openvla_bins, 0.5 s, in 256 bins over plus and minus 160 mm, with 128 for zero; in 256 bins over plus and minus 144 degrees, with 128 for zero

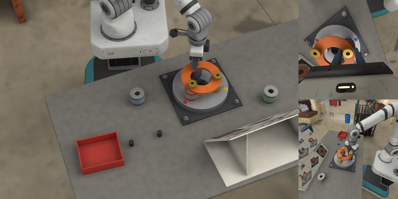R 175 -144 1850, 2 57 82, 11 -82 56, 39. Camera 1559, -2 -56 -83

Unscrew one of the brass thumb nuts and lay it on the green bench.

128 128 128 129 158 172 90
